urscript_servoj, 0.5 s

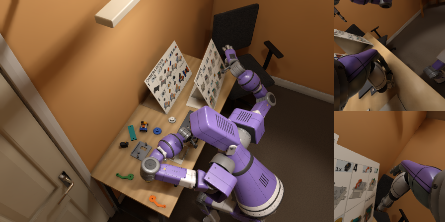R joints 17 71 57 120 26 -82 45, 447 -599 239, 42 -49 -77, 50 -58 64, 96, tips 15 -12 123, 21 106 124, 4 106 125, -13 107 122. L joints 136 30 -102 131 88 -42 6, 328 -62 8, 0 0 -100, 10 99 0, 4, tips 18 -33 106, 18 -59 108, 6 -44 69, -10 -40 61. Torso joints 265. Base. Camera -19 699 1495, 34 -47 -82, -82 -57 -2
servoj([0.2999, 1.2450, 0.9926, 2.0935, 0.4625, -1.4297, 0.7895]) # right
rq_move(0) # right
set_thumb([0.015, -0.012, 0.123]) # right
set_index([0.021, 0.106, 0.124]) # right
set_middle([0.004, 0.106, 0.125]) # right
set_ring([-0.013, 0.107, 0.122]) # right
servoj([2.3755, 0.5276, -1.7796, 2.2932, 1.5374, -0.7355, 0.1106]) # left
rq_move(245) # left
set_thumb([0.018, -0.033, 0.106]) # left
set_index([0.018, -0.059, 0.108]) # left
set_middle([0.006, -0.044, 0.069]) # left
set_ring([-0.010, -0.040, 0.061]) # left
set_torso([0.265])
set_base([0.000, 0.000, 0.0000])

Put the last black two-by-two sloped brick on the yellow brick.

servoj([2.3900, 0.5306, -1.7595, 2.2934, 1.5706, -0.7487, 0.1017]) # left
rq_move(255) # left
set_thumb([0.018, -0.037, 0.104]) # left
set_index([0.019, -0.053, 0.104]) # left
set_middle([0.006, -0.044, 0.064]) # left
set_ring([-0.010, -0.041, 0.057]) # left
